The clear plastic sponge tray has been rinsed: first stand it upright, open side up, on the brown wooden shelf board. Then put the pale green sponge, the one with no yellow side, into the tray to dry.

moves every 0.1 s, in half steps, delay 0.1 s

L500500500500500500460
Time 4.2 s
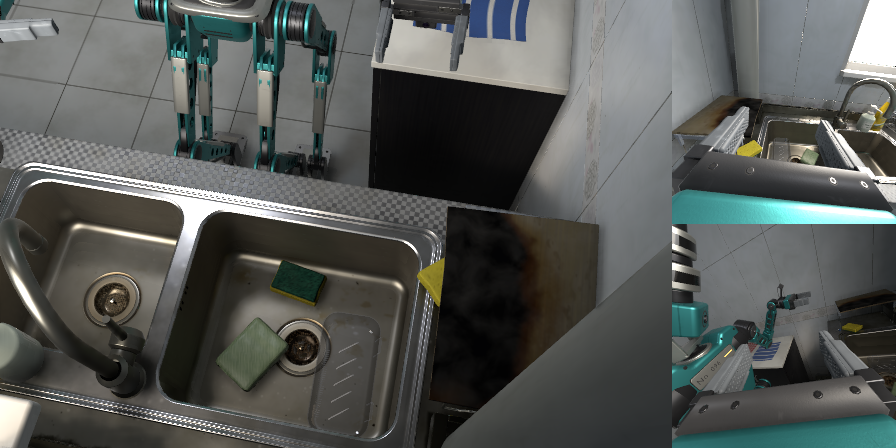C566 R401678415599507512511516402094e335734450 L525695397479507402402507521094e540752492

L495508491503500500460
L486518478507500499460
L474532461513498500460
L463544445518496500463
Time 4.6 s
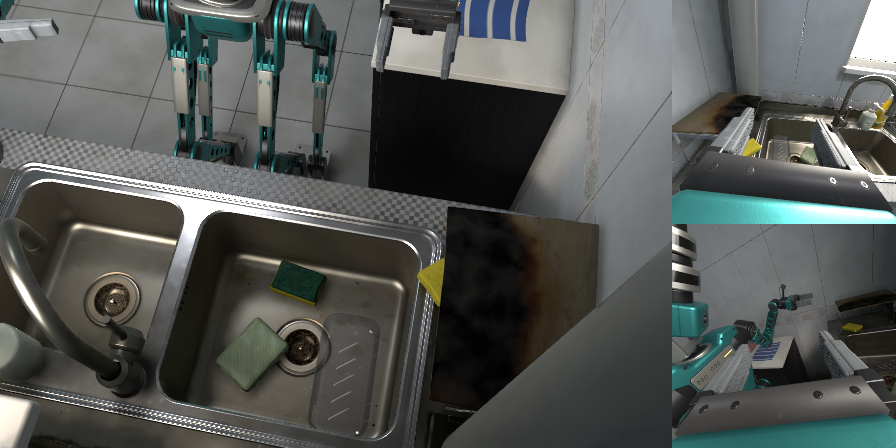C566 R401678415599507512511516402094e335734450 L522699392480512403402506521072e542750490

L455554433521496500500
L453560427523496499500
L453562427523498499500
L453564427526498499500
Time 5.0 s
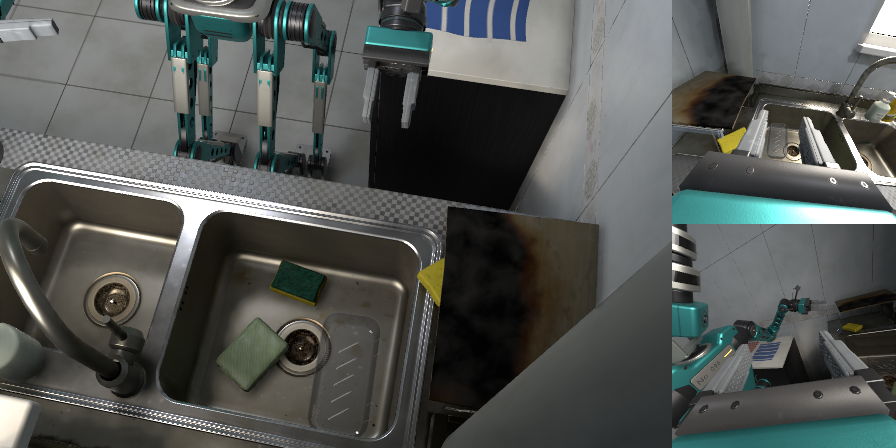C566 R401678415599507512511516402094e335734450 L512712376482528406402503519044e549742478

L455564430524498498500
L459562435522498494500e524434429
L463560439522498494500e511442427
L467562441522496494500e487476424
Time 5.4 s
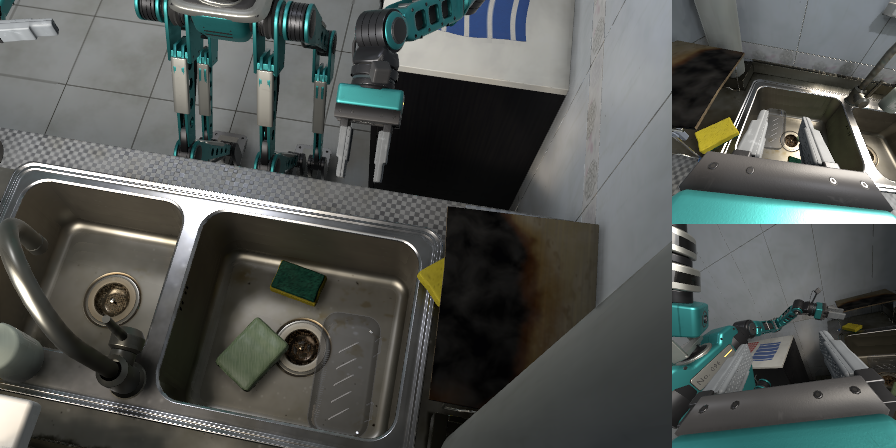C566 R401678415599507512511516402094e335734450 L503726362485545412402503518044e554729462

L467564441522498494500e463514424
L463570439523500493500
L461574436523500490500
L461576436525500489500
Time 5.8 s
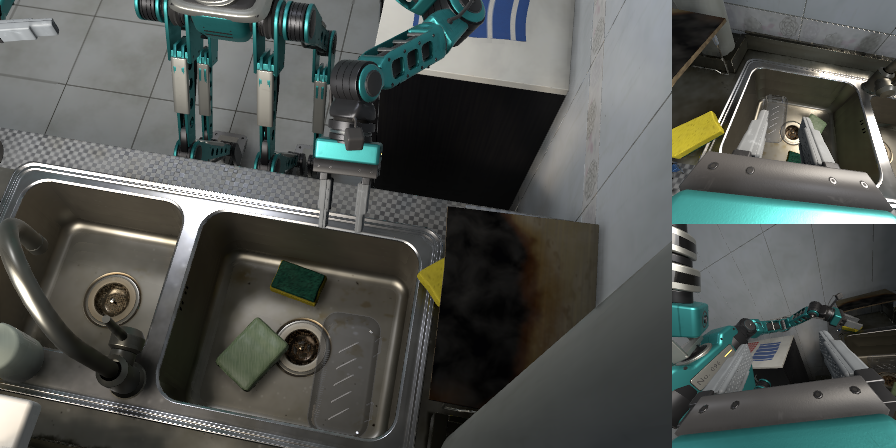C566 R401678415599507512511516402094e335734450 L496741348490560421402506517044e543735445

L462580438525498489500
L464584444525498489500
L471590451525498489500
L480596459525498489500
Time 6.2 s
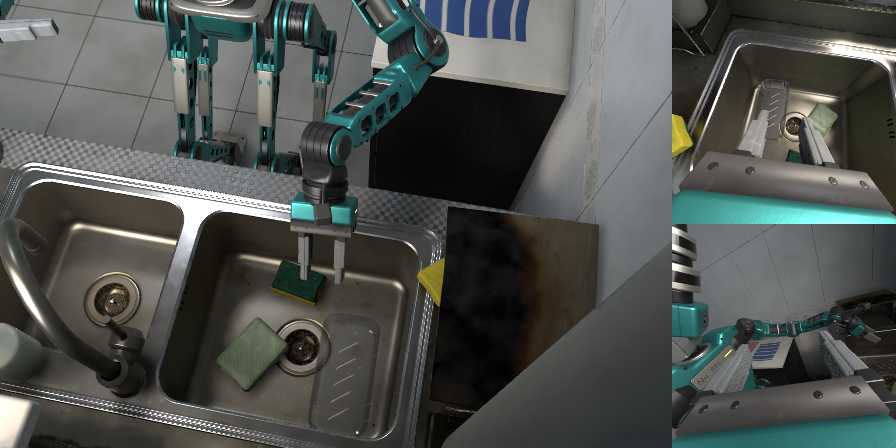C566 R401678415599507512511516402094e335734450 L489760335497575434402511517044e528739432

L487602466523498490500
L492606475521496490500
L498606483521496490500
L502602490519496491500
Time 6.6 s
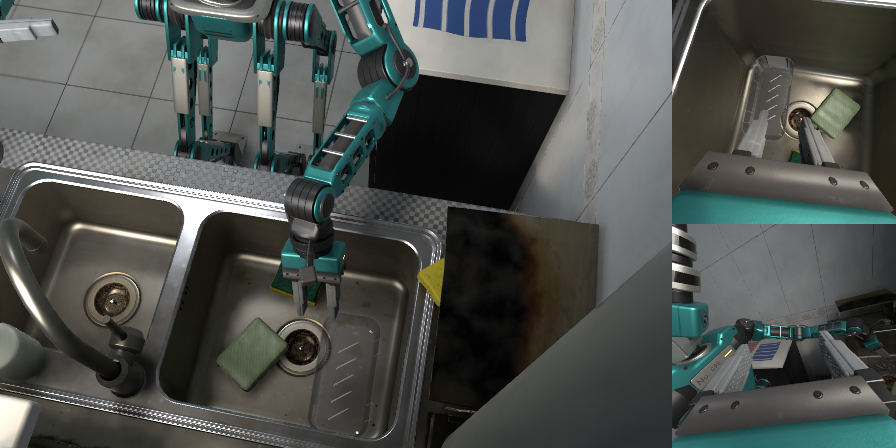C566 R401678415599507512511516402094e335734450 L488783329505585448403515517044e515741425

L503592492516496494500e456492477
L503570495512498495500
L502544496507498496500
L499522498506498498500
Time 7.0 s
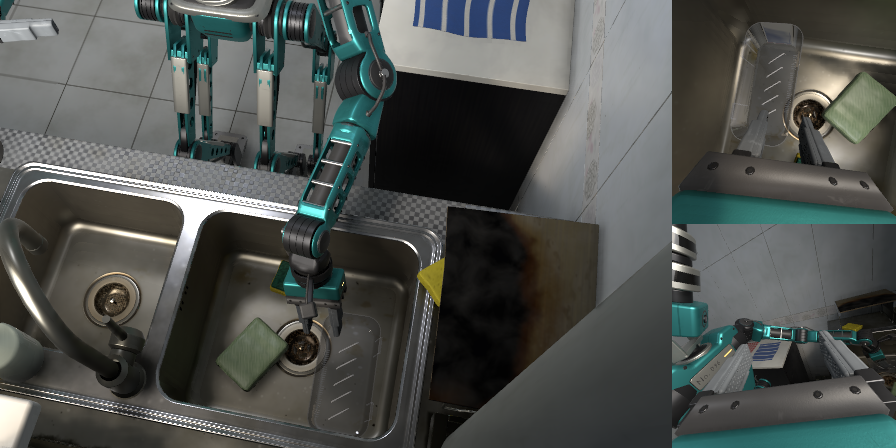C566 R401678415599507512511516402094e335734451 L488798328509589456403518516044e507739421

hold
L500500500
hold
L500502500
L500512500
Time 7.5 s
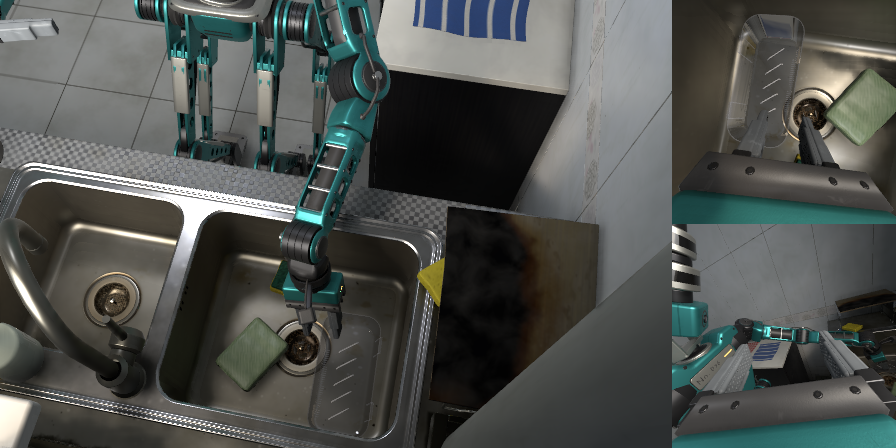C566 R401678415599507512511516402094e335734451 L488799328510590458403518516044e506739420

L500526500
L497538500
L497542500e485498495
L499542498500498500500e482494492
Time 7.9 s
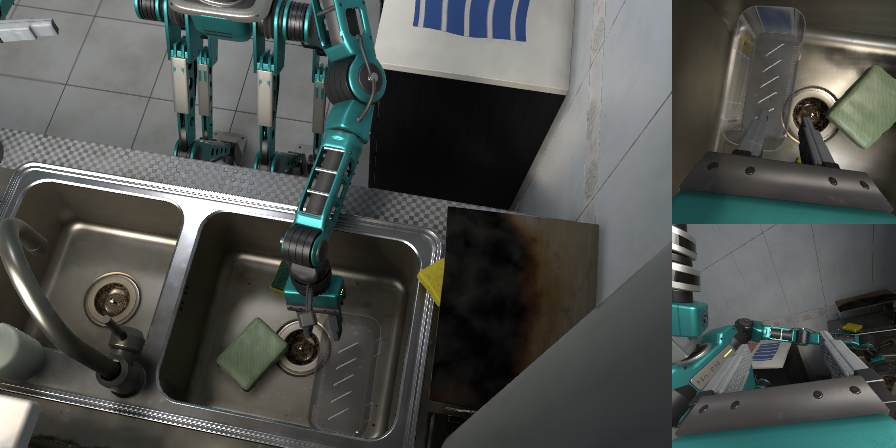C566 R401678415599507512511516402094e335734450 L488805328510590458403518516044e502739420

L500540497e474496494
L497536500
L499526498
L500514500
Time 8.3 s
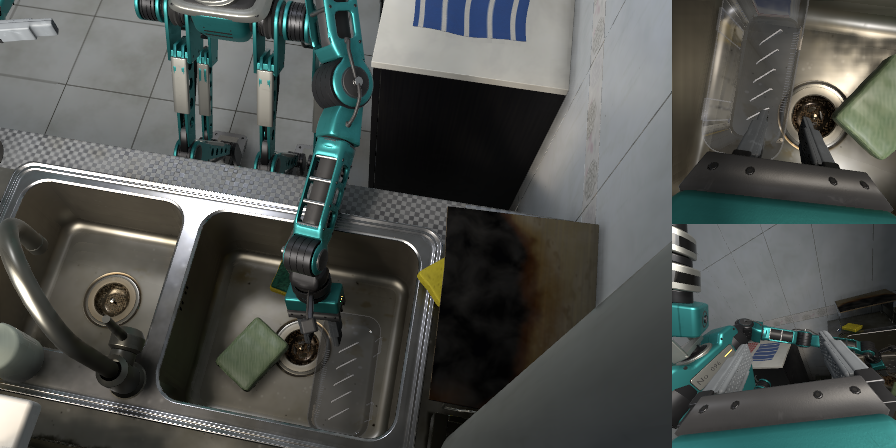C566 R401678415599507512511516402094e335734450 L488814327510590458403518515044e496739418

hold
hold
hold
L500500500500498500460
L500500500500498500460
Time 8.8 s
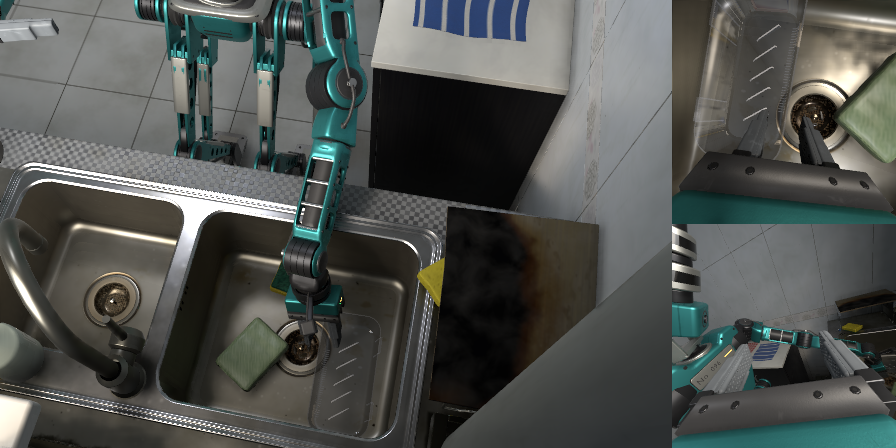C566 R401678415599507512511516402094e335734450 L488815327510590458403518515044e496739418

L500500500500500500460
L500500500500500500460
hold
hold
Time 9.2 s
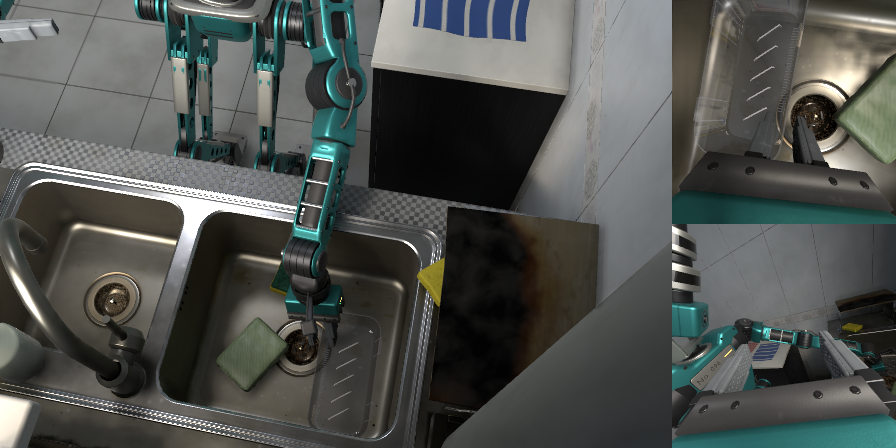C566 R401678415599507512511516402094e335734450 L488815327511590458403518514019e496739418

hold
hold
hold
hold
L499490498
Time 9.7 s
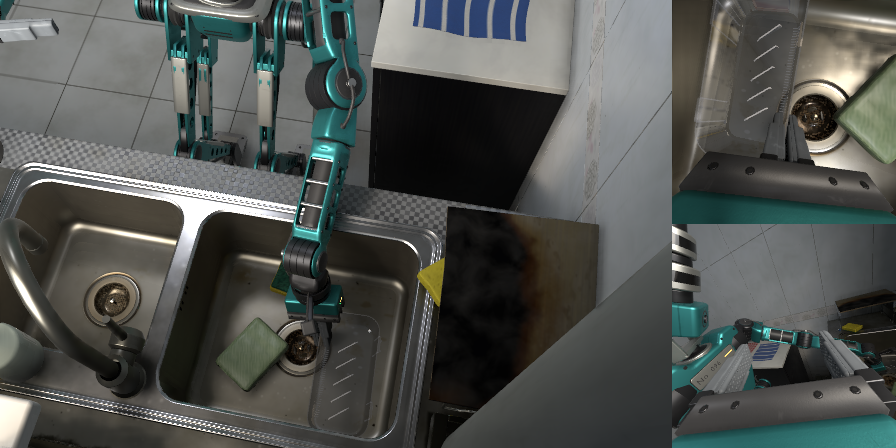C566 R401678415599507512511516402094e335734450 L488815327511590458403518514007e496739418

L499472498
L498446501
L498422504
L498404507
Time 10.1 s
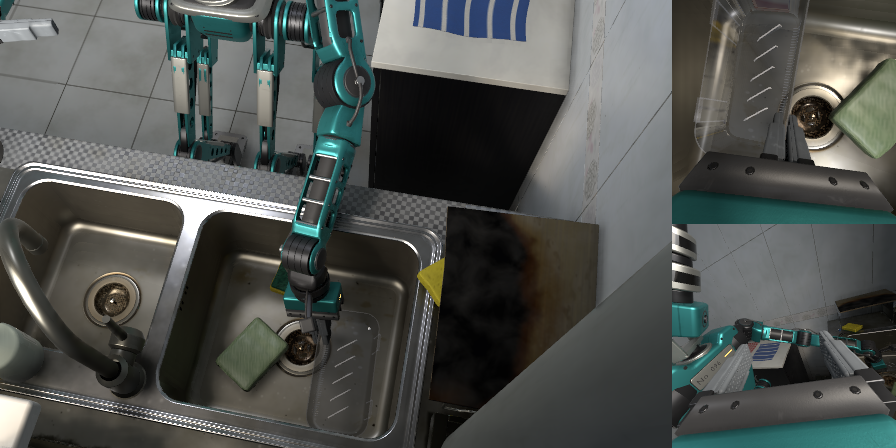C566 R401678415599507512511516402094e335734450 L487806328511590458403518514007e504738419

L498396507
L497392508
L498390510
L498394510
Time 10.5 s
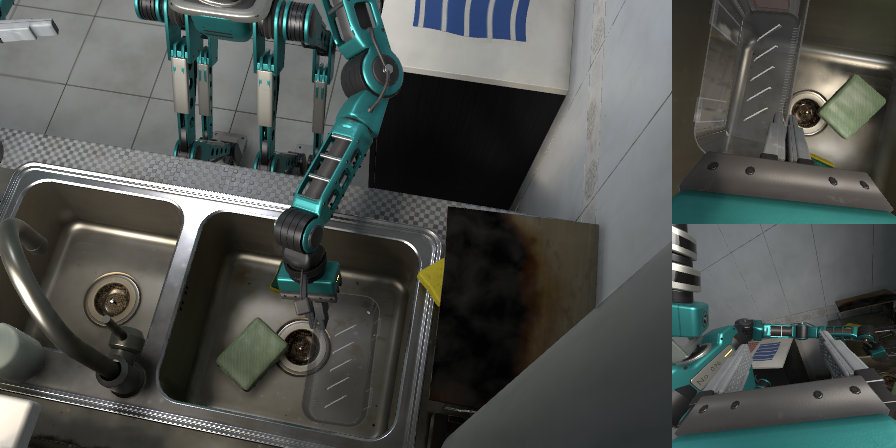C566 R401678415599507512511516402094e335734450 L487784330511590458403518514007e514732419

L499400508
L500416506
L498440504
L500466503
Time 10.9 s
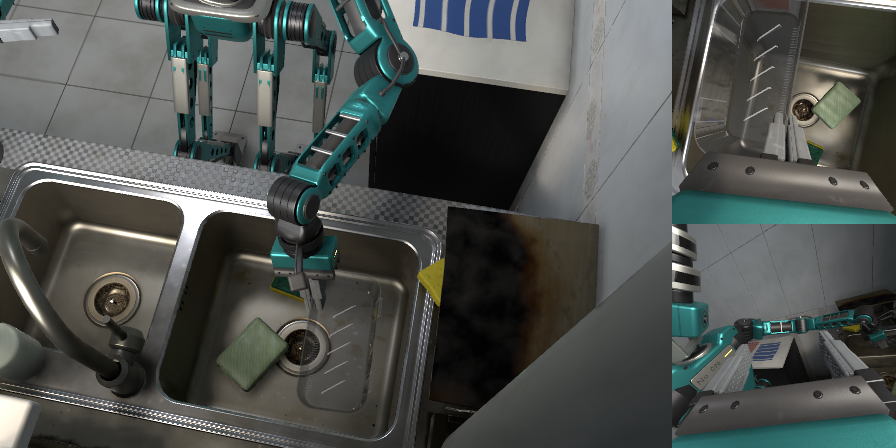C566 R401678415599507512511516402094e335734450 L487764331511590458403518514007e517726418

hold
L500498500
hold
hold
L504482505
